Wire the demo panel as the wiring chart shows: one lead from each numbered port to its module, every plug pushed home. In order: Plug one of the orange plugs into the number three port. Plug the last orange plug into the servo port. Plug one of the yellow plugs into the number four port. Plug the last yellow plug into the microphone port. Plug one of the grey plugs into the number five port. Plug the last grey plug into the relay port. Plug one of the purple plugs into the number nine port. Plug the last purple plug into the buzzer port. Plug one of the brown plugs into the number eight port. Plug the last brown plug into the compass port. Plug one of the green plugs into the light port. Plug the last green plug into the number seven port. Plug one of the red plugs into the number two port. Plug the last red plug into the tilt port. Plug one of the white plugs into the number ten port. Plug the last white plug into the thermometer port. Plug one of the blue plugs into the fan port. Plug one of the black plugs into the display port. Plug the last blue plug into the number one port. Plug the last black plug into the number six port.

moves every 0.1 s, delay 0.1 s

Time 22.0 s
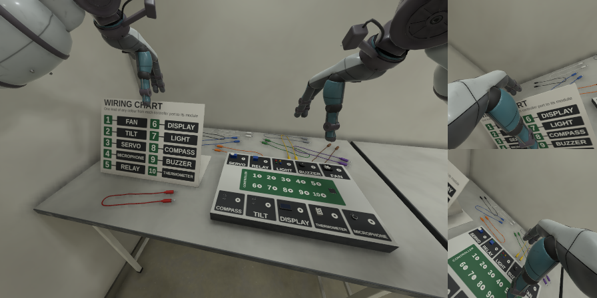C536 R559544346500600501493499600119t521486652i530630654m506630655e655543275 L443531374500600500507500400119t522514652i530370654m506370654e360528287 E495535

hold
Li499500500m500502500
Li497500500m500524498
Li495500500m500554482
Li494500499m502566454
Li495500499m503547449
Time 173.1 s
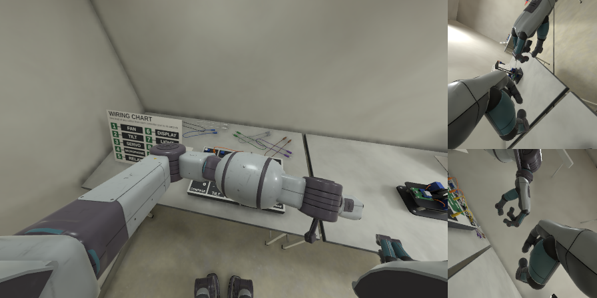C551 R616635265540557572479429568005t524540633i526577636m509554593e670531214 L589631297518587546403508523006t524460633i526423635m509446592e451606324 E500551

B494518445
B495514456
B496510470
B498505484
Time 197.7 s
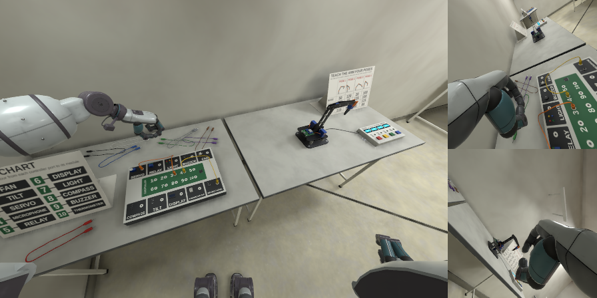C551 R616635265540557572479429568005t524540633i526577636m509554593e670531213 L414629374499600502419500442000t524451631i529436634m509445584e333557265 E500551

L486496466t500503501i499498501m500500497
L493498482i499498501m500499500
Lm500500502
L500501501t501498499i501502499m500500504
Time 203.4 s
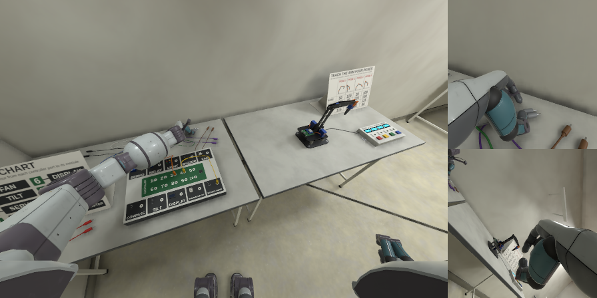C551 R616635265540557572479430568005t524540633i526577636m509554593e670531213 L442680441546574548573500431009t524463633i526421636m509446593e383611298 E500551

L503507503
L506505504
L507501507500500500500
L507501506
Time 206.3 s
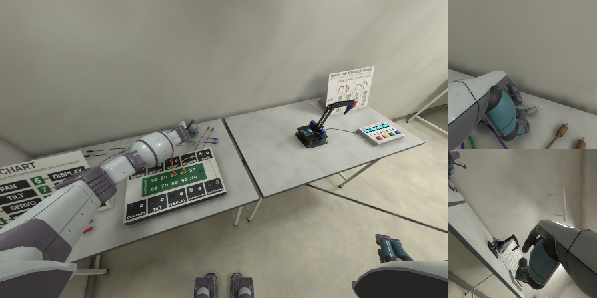C551 R616635265540557572479429568005t524540633i526577636m509554593e670531214 L446684446546574548573500431009t525463633i526421636m509446593e390612303 E500551

Li501505500
Li501505500
Li501505500
Lt499500501i500501500
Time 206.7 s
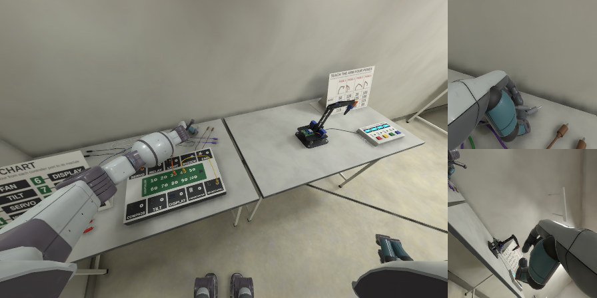C551 R616635265540557572479429568005t524540633i526577636m509554593e670531214 L446684446546574548573500431006t525464632i527428636m509446593e390612303 E500551

Lt499496500i500502498m500500499
Lt500492498i501506496m500500496
Lt500489496i501509495
Lt500490497i502508497m500500496
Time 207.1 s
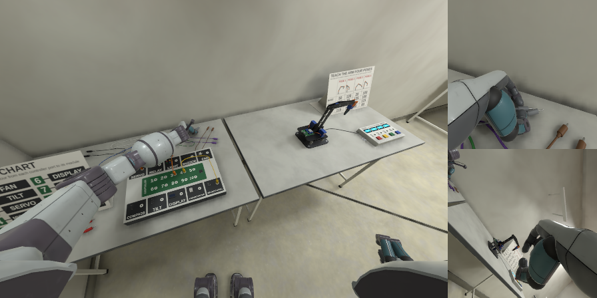C551 R616635265540557572479429568005t524540633i526577636m509554593e670531214 L446684446546574548573500431001t525461632i528432634m509446591e390612303 E500551

Lm500500496
L500500500i502509496m500500496
L500496500t500490496i501510495m500500496e496496502
L500490501m500500496e494493502
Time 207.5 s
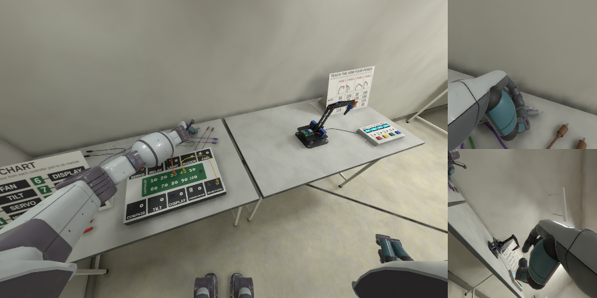C551 R616635265540557572479429568005t524540633i526577636m509554593e670531214 L446684446546574549573500431000t526459632i529433635m509446586e390612303 E500551

L499484501e492492501
L499479500t500491496i501509495m500500496e491491500
L500477499t500494498i501506497m500499497e490491500
L501480500t499495499i501505498e492492501
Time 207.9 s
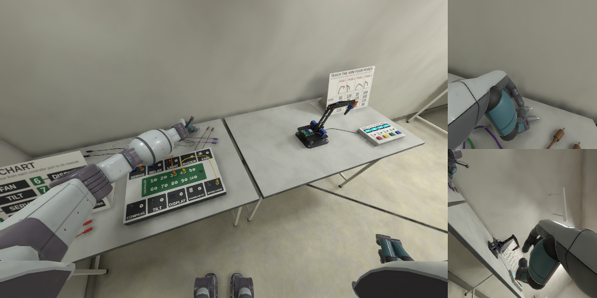C551 R616635265540557572479429568005t524540633i526577636m509554593e670531213 L446678446546574549573500431000t525459633i527433635m509446581e387609303 E500551

L500488500m500499499
L500496500t500495498
hold
hold
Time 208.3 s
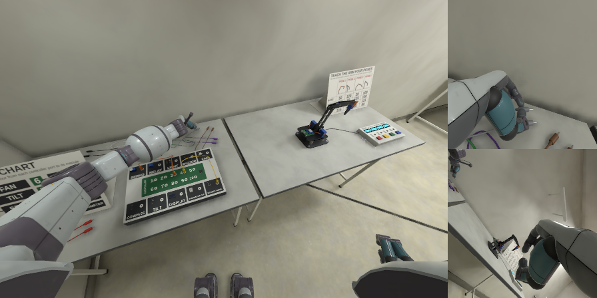C551 R616635265540557572479429568005t524540633i526577636m509554593e670531213 L446672446546574549573500431000t524459633i528433636m509444579e385607303 E500551

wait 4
L500501500
hold
hold
hold
R502498521499499502500 L501484494497504503500
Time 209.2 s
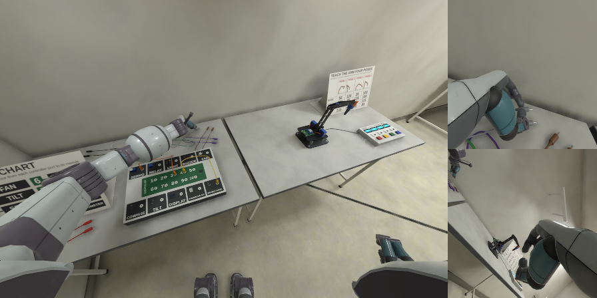C551 R616635265540557572479429568005t524540633i526577636m509554593e670531213 L446672446546574549573500431000t524459633i528433636m509444579e385607303 E500551

R505496543499497504500 L502467488493509507500
R507493556498496506500 L502458484492511510500t501494498i501506497e474463506
R506493556497495507500 L503467479490512511500t501494497i501507496e477464506
R506493554497494508500 L504475476490513511500t501492497i501508496e480469504
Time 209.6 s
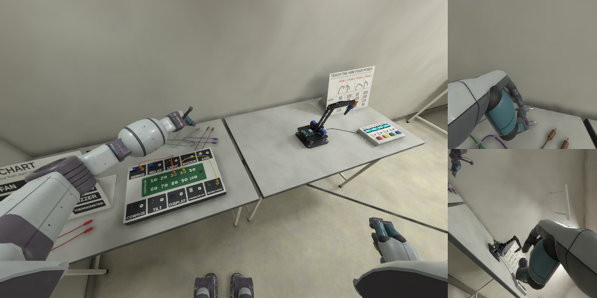C551 R618634280535560572480429568005t524540633i527577636m509554593e669526211 L447662442544581540566501425000t524459633i528433636m509444579e378599305 E500551

R506493552498494509500 L505479475491514511500i502509495e482473503
R507494550498494509500 L505484473491513512500t501490496i502510494e486477502
R506494548498494509500 L505488473492513513500e488479502
R506493547498494509500 L505490473493513513500t502489495
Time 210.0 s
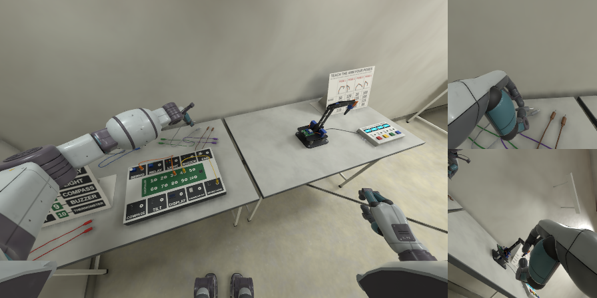C551 R619632301522566572483430569005t524540633i527577636m509554593e668521208 L448654431535591523552502415000t524459633i527433636m509444579e371588305 E500551

R506495547498494509500 L504493473493513513500
R506494548498494509500 L505493474494513513500
R505494549499494509500 L505495475494512514500
R506494552499494508500 L505496475495512514500
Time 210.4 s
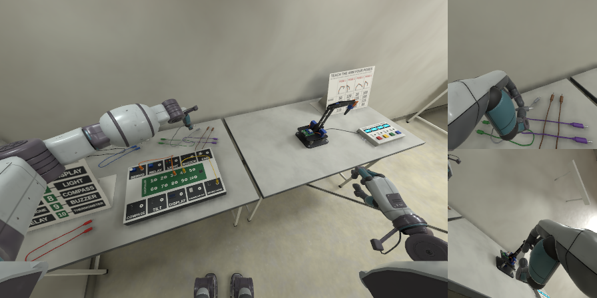C551 R621630320508570571485430570005t524540633i527577636m509554593e668522209 L449651419520597511536503407000t525459633i527433636m509444579e367582305 E500551

R507494554499494508500 L506496475496512514500e497486504
R507493557499494508500 L505497475497512515500
R506493556499495507500 L505498476497512515500
R506494551500497505500 L505499475498512515500
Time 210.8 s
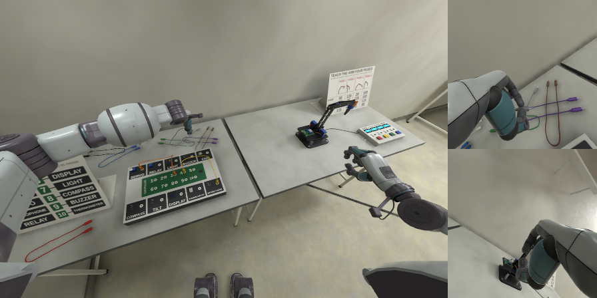C551 R623628342494571570487430570005t524540633i527577636m509554593e669528214 L450649409501600504519504402000t525459633i527433636m509444579e366577306 E500551

R502496543 L506498475499512515500
R483501528499498499500 L506499474499512515500t501491496i502509494
R463505514498497496500 L505498475500512515500t501490496i502510494e501492503
R453508505497496494500 L505499475501511514500t501489495e501492503
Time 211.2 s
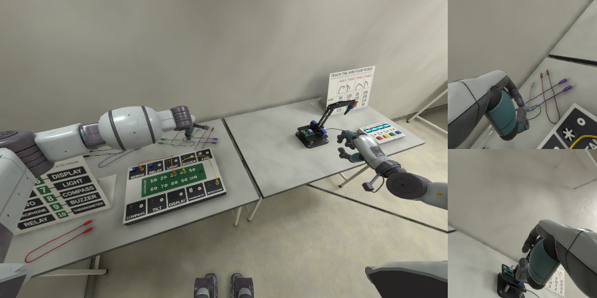C551 R622627359488571569487430570005t524540633i527577636m509554593e670537221 L451649398480598505501505400000t525459633i527433636m509444579e365575307 E500551

R454508503497496494500 L505499474502511515500
R459509503498495494500 L506502472502511515500t502489495
R464507504499495494500 L506500473503511515500t502491496
R465506504499494494500 L506500472503511515500t502490495i502511493
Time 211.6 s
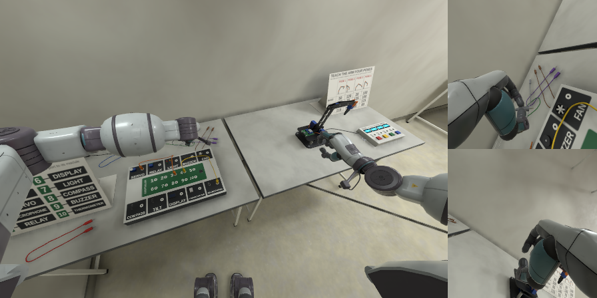C551 R604630362490575566477434571005t524540633i527577636m509554593e670544228 L452649388461591513484507402000t525459633i527433636m509444579e366573308 E500551

R467506503499494495500 L506501471504511515500e502499503
R467506503499494495500 L506503469505511515500e503501503
R469505503499494495500 L507504467506511514500e504504502
R470505503500494496500 L507507465506511514500e505508502
